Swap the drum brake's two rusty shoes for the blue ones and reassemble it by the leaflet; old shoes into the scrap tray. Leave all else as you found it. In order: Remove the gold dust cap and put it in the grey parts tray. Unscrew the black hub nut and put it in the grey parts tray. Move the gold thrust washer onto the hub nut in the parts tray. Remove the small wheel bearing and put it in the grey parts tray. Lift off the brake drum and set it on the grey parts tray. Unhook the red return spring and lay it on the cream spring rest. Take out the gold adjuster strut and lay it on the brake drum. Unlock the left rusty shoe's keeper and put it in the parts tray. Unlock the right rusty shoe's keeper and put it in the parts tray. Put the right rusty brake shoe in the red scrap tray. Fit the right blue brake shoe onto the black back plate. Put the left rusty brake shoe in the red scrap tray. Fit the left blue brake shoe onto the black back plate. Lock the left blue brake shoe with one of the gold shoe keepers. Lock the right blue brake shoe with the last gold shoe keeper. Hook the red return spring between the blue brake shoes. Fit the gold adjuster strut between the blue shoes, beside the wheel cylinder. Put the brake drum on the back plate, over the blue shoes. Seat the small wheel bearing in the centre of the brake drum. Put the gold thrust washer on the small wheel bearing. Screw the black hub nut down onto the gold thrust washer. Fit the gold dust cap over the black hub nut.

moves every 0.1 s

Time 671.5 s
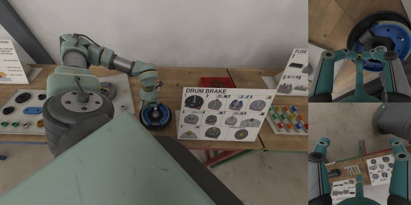C554 R628554214500600500433500575142t500418647i571541647m429541647e599499149 L491645352499600500596500470012t500513633i513493633m488493632e425562357 E548554

L499505499
L499505499
L500503499
L500501499
hold
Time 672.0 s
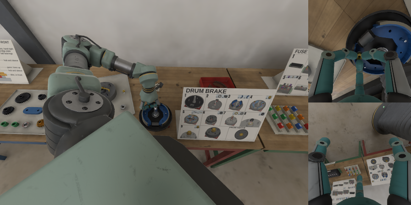C554 R628554214500600500433500575142t500418647i571541647m429541647e599499149 L491647352499600500596501470012t500513633i513493633m488493632e426563357 E548554

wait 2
L499499500
hold
L498499501
hold
L498499501
hold
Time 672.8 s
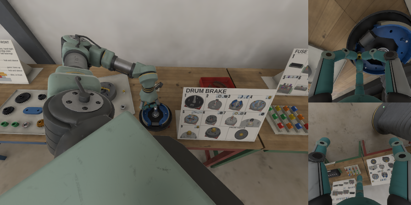C554 R628554214500600500433500575142t500418647i571541647m429541647e599499149 L490648352499600500596500470012t500513633i513493633m488493632e425563357 E548554

L498499501
L498499501
L498499501
L498499501
hold
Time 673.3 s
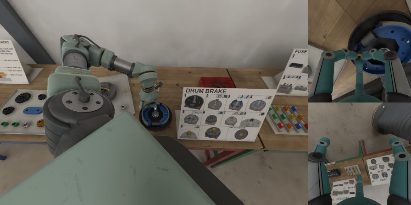C554 R628554214500600500433500575142t500418647i571541647m429541647e599499149 L490648353499600500596500470012t500513633i513493633m488493632e425563357 E548554

hold
hold
hold
hold
L500494499500503500500i487509490m512506491
L499489498500505500500
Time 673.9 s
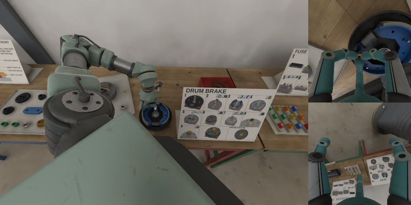C554 R628554214500600500433500575142t500418647i571541647m429541647e599499149 L490647353499600500595501470012t500513633i513493633m488493632e425563357 E548554

L498484494500507499500
L496483489500508499500
L494487484500508500500
L492493480500508500500
L491497478500508500500
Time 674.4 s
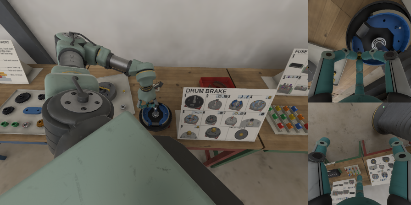C554 R628554213500600500433500575142t500418647i571541647m429541647e599499149 L489642349500600500592500460012t500513633i513493633m488493632e422560356 E548554

L489500474499509500500
L488502470499511501500i487508490m512507491
L487503467500512501500
L487503467
hold
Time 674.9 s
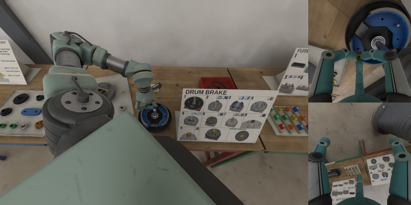C555 R627554212500600499433500575142t500418647i571541647m429541647e597500143 L487642345502600499590498457011t500512633i513492633m488492633e418559350 E548554

L488503468501511502500
L499496494501500500500 B500500500
L509497511
hold
hold
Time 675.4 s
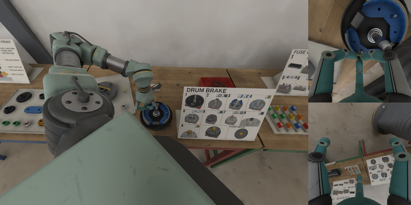C554 R629553214500600501433500575142t500418647i571541647m429541647e600499152 L487640347502600498591498458011t500510632i513492634m488492633e421559357 E548554

hold
L504502508502502501500
L503502504503503503500
L503502500502506504500
L504503496501508504500
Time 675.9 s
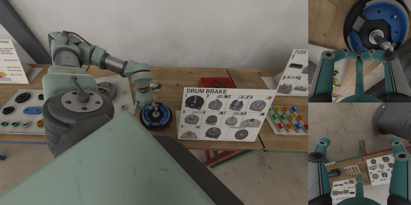C554 R629553214500600500433500575142t500418647i571541647m429541647e600499150 L487640347503600501587498451011t500510632i513492634m488492633e420559355 E548554

R501500499 L504503495500507504500
hold
hold
L502503493501501503500
hold
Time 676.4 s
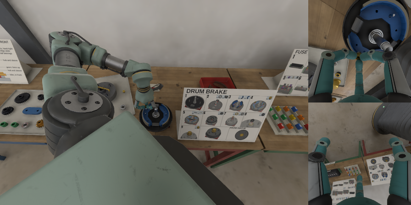C554 R629553214500600500433500575142t500418647i571541647m429541647e600499149 L487640346503600500584498447011t500510632i513492634m488492633e420559354 E548554

hold
hold
hold
hold
hold
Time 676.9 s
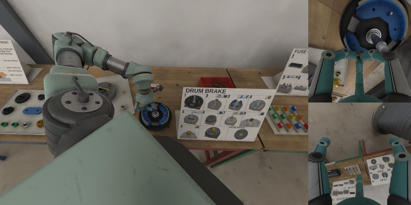C554 R629554214500600500433500575142t500418647i571541647m429541647e599499150 L487641345501600501584500445011t500511632i513492634m488492633e421560355 E548554

hold
hold
hold
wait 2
L498499499499501501500
L496499498498502501500
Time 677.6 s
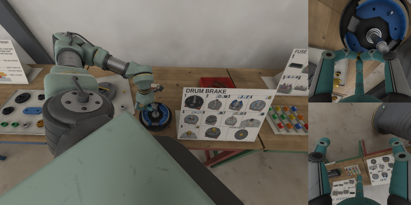C554 R629554214500600500433500575142t500418647i571541647m429541647e599499149 L487641345500600501583500444011t500511632i513493634m488493633e421560355 E548554

L495500496498503501500
L495501494
L496501492
L497501492500501500500
L498501492
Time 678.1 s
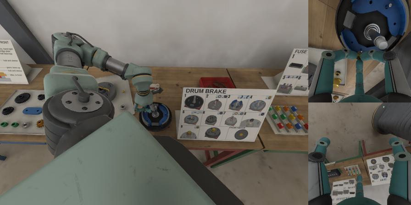C554 R628554214500600500433500575142t500418647i571541647m429541647e599499149 L485642342499600500582500442011t500511632i513493634m488493633e420560355 E548554

L498501493
hold
hold
hold
L499500499501501500500
L500501498504501502500
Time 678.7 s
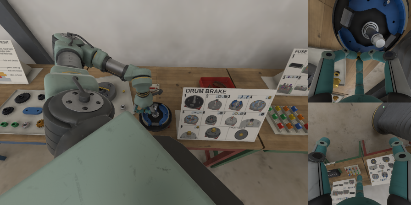C554 R628554214500600500433500575142t500418647i571541647m429541647e599499149 L485643341499600500581501441011t500511632i513493634m488493633e420560355 E548554

L501502498506500504500
L502502498508500506500
L502501498508500505500
L501500498505500504500
hold
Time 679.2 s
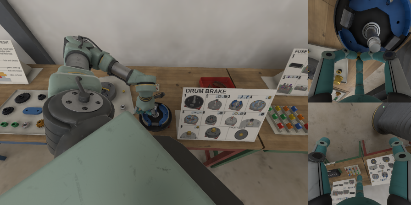C554 R628554214500600500433500575142t500418647i571541647m429541647e599499149 L486644341492599510581512442011t500511632i513493634m488493633e426564357 E548554

hold
hold
hold
L499500499
L500501499
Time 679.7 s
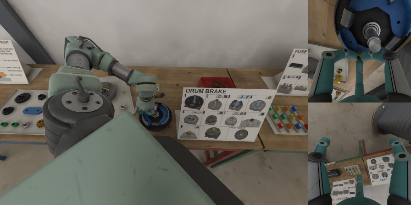C554 R628554214500600500433500575142t500418647i571541647m429541647e599499149 L486644341492599510581512442011t500511632i513493634m488493633e427564358 E548554

hold
L499501499
L499501500
L499502500
hold
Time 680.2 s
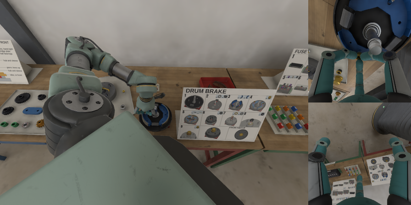C554 R628554214500600500433500575142t500418647i571541647m429541647e599499149 L486645341492599510581512442011t500511632i513493634m488493633e427565358 E548554

L500501499
L500501499
L499501499
L499501499
hold
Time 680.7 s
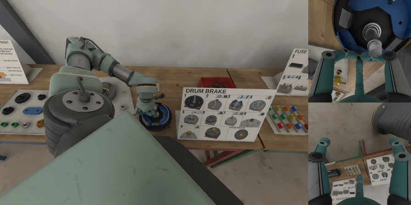C554 R628554214500600500433500575142t500418647i571541647m429541647e599499149 L486646341492599510581512442011t500511632i513493634m488493633e428565358 E548554

L499501499
hold
L500500499
hold
hold
hold
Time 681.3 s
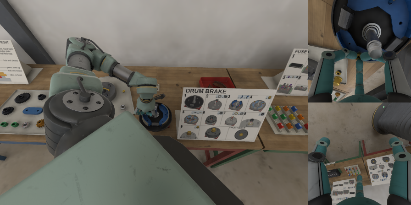C554 R628554214500600500433500575142t500418647i571541647m429541647e599499149 L486646341492599510581512442011t500511632i513493634m488493633e428565358 E548554

L499499499
L499500499
L499501499
hold
L499501499
L499501499
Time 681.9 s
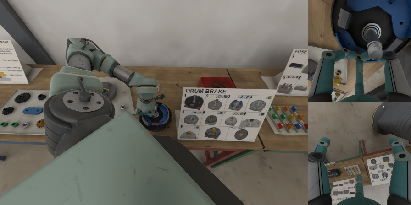C554 R628554214500600500433500575142t500418647i571541647m429541647e599499149 L486647341492599510581512442011t500511632i513493634m488493633e428566358 E548554

L499502499
hold
L499499499
hold
hold
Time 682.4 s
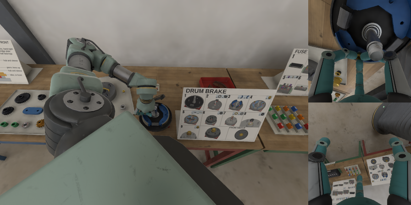C554 R628554214500600500433500575142t500418647i571541647m429541647e599499149 L486647340492599510581512442011t500511632i513493634m488493633e428566357 E548554

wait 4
L500499500
hold
L500500500
hold
L500501499
hold
L500501499
L500501499
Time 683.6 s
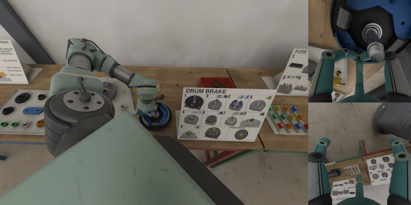C554 R628554214500600500433500575142t500418647i571541647m429541647e599499149 L486648341492599510581513442007t500507629i513493634m488493633e428566358 E548554

L500498499t500498498
L501498498t500501501
Lt500501501
hold
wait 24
L503497497t500501501i488504491m511504492
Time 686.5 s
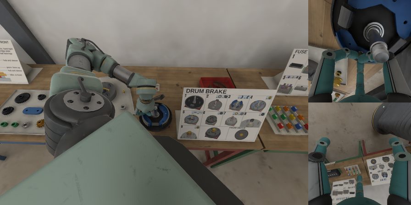C554 R628554214500600500433500575142t500418647i571541647m429541647e600499149 L485648341492599510581512442005t500505627i513495633m488495632e428566357 E548554

L503496497500500499500t500507503i495500495m504500496
L503496497499499498500t500514505i503496499m497496500
L502495498497498496500t500515504i506495499m494495500
L500496499495498496500
L498497500495497495500
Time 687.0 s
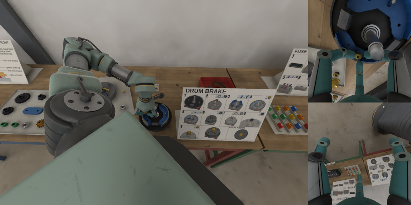C554 R628554214500600500433500575142t500418647i571541647m429541647e599499149 L486647341496600506582507444025t500521632i518490632m483490632e425565357 E548554

L498498500495497495500i502499501
L498498501495497495500
hold
L500498500
hold
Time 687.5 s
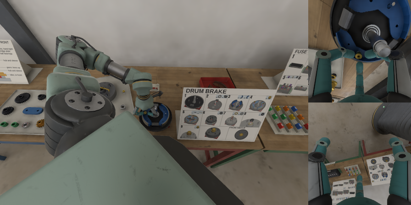C554 R628554214500600500433500575142t500418647i571541647m429541647e599499149 L486646341501600500584500446027t500522632i519490633m482490633e422563355 E548554

hold
hold
hold
L497500500
L495501500
L495501500
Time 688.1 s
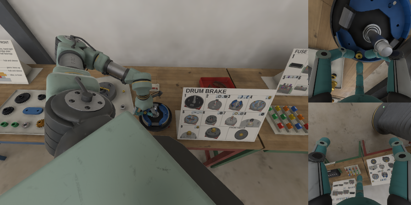C554 R628554214500600500433500575142t500418647i571541647m429541647e599499149 L485647341501600500584500446027t500522632i519490633m482490633e421562355 E548554

hold
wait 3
L499500499
L499501499
L499502499
L500502499
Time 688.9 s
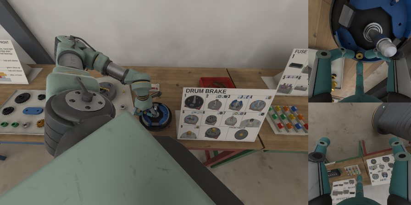C554 R628554214500600500433500575142t500418647i571541647m429541647e599499149 L485648341501600500584500446027t500522632i519490633m482490633e421562355 E548554

hold
hold
hold
Lt500495500i496502500m504502500
Lt500494500
Li495502500m504502500
